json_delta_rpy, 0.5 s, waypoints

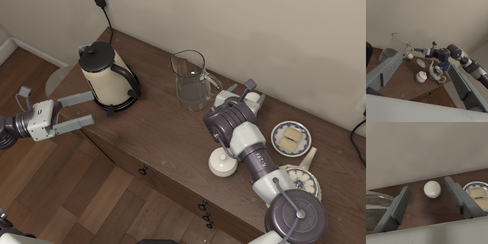R 738 -48 157, 80 5 -60, 6 -100 0, 76. L 428 250 317, 74 -67 -7, -58 -69 44, 104. Camera 275 -231 997, 31 33 -89, 52 -84 -13

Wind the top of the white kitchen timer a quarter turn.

{"right": {"position": {"x": -16.3, "y": 1.3, "z": 49.9}, "rotation": {"roll": 0.0, "pitch": -0.1, "yaw": 1.6}}, "left": {"position": {"x": 0.2, "y": 0.2, "z": -0.2}, "rotation": {"roll": 0.1, "pitch": 0.0, "yaw": 0.0}}}
